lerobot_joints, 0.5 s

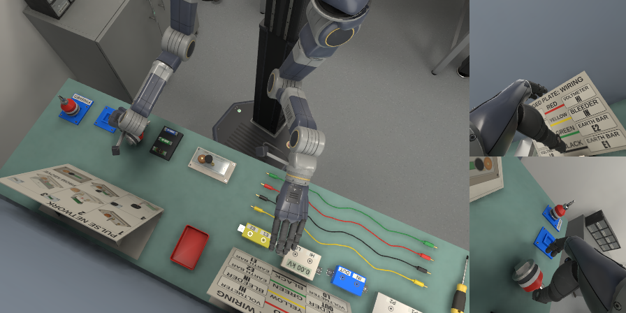R joints -1 28 -13 54 -31 -93 89, 496 -266 78, -20 -4 -98, 19 -98 0, 78, tips 15 0 124, 24 93 125, 6 93 126, -10 40 66, -21 39 60. L joints -42 15 76 115 5 -54 -21, 506 382 323, 46 19 -87, -80 -33 -50, 96, tips 15 12 123, 21 -106 124, 4 -106 125, -13 -107 122, -28 -104 102. Torso joints 760. Base. Camera 655 374 1181, -26 -22 -94, -60 80 -2
{"right_j1.pos": -1.3, "right_j2.pos": 28.4, "right_j3.pos": -12.7, "right_j4.pos": 54.1, "right_j5.pos": -31.1, "right_j6.pos": -93.2, "right_j7.pos": 88.7, "right_grip.pos": 81, "right_thumb_x.pos": 14.8, "right_thumb_y.pos": 0.2, "right_thumb_z.pos": 124.4, "right_index_x.pos": 23.8, "right_index_y.pos": 93.3, "right_index_z.pos": 125.4, "right_middle_x.pos": 6.5, "right_middle_y.pos": 93.4, "right_middle_z.pos": 125.5, "right_ring_x.pos": -9.8, "right_ring_y.pos": 40.0, "right_ring_z.pos": 66.1, "right_little_x.pos": -21.4, "right_little_y.pos": 39.4, "right_little_z.pos": 59.5, "left_j1.pos": -42.1, "left_j2.pos": 15.0, "left_j3.pos": 75.6, "left_j4.pos": 115.1, "left_j5.pos": 4.9, "left_j6.pos": -53.9, "left_j7.pos": -20.5, "left_grip.pos": 100, "left_thumb_x.pos": 15.1, "left_thumb_y.pos": 12.0, "left_thumb_z.pos": 123.1, "left_index_x.pos": 21.1, "left_index_y.pos": -105.7, "left_index_z.pos": 124.2, "left_middle_x.pos": 4.0, "left_middle_y.pos": -106.2, "left_middle_z.pos": 125.3, "left_ring_x.pos": -12.5, "left_ring_y.pos": -106.9, "left_ring_z.pos": 121.5, "left_little_x.pos": -28.1, "left_little_y.pos": -104.4, "left_little_z.pos": 102.2, "t1.pos": 759.7, "forward.pos": 0.0, "left.pos": 0.0, "turn_left.pos": 0.0}

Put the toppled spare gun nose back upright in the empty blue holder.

{"right_j1.pos": -1.0, "right_j2.pos": 27.7, "right_j3.pos": -13.2, "right_j4.pos": 55.9, "right_j5.pos": -31.4, "right_j6.pos": -93.3, "right_j7.pos": 86.6, "right_grip.pos": 76, "right_thumb_x.pos": 14.8, "right_thumb_y.pos": 6.2, "right_thumb_z.pos": 125.4, "right_index_x.pos": 23.8, "right_index_y.pos": 90.3, "right_index_z.pos": 126.4, "right_middle_x.pos": 6.5, "right_middle_y.pos": 91.4, "right_middle_z.pos": 125.5, "right_ring_x.pos": -9.9, "right_ring_y.pos": 39.9, "right_ring_z.pos": 65.2, "right_little_x.pos": -20.9, "right_little_y.pos": 39.2, "right_little_z.pos": 58.9, "left_j1.pos": -42.1, "left_j2.pos": 14.9, "left_j3.pos": 75.7, "left_j4.pos": 115.1, "left_j5.pos": 4.9, "left_j6.pos": -53.9, "left_j7.pos": -20.5, "left_grip.pos": 100, "left_thumb_x.pos": 15.0, "left_thumb_y.pos": 11.9, "left_thumb_z.pos": 123.1, "left_index_x.pos": 21.1, "left_index_y.pos": -105.6, "left_index_z.pos": 124.2, "left_middle_x.pos": 4.0, "left_middle_y.pos": -106.2, "left_middle_z.pos": 125.3, "left_ring_x.pos": -12.6, "left_ring_y.pos": -106.9, "left_ring_z.pos": 121.5, "left_little_x.pos": -28.2, "left_little_y.pos": -104.4, "left_little_z.pos": 102.2, "t1.pos": 759.6, "forward.pos": 0.1, "left.pos": -0.1, "turn_left.pos": 0.0}
